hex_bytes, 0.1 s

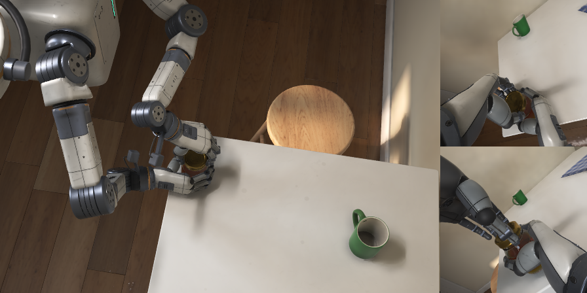R 4 1480 730, 67 19 72, 73 -3 -68, 33, tips 18 21 121, 23 70 122, 5 68 124, -12 74 121, -27 84 109. L -16 1430 705, -1 100 -1, -100 -1 -2, 49, tips 17 -15 124, 22 -79 126, 4 -80 126, -12 -73 121, -28 -74 109. Camera 1528, 3 89 46, 100 -3 0

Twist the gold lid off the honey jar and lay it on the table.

800800800800800800CEE80D802802800800800800800800800800800800800800800800800800800800A588117D77CE8008177F98018127FA800800800800800800
